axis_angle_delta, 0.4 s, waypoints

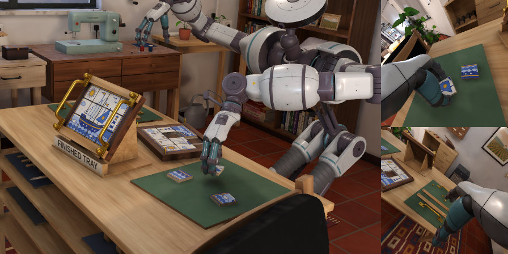R 560 -430 295, 0 0 -100, 98 21 0, 119, tips 21 -14 152, 30 130 154, 6 130 155. L 761 369 62, 0 1 -100, -79 -61 -1, 54, tips 21 -21 153, 30 -95 155, 6 -95 154. Base. Camera 1640 1587 693, -51 -79 -32, -85 52 8

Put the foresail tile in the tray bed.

right position: 0.0 0.0 0.0; thumb: 0.0 0.0 0.0; index: 0.0 0.0 0.0; middle: 0.0 0.0 0.0
left position: -1.7 -6.8 0.0; rotation: -0.01 -0.01 -1.00 26.9; gripper: 3.9; thumb: 0.0 -0.6 -0.1; index: 0.0 0.3 -0.1; middle: 0.0 0.1 -0.1
base: 0.0 0.0 0.0
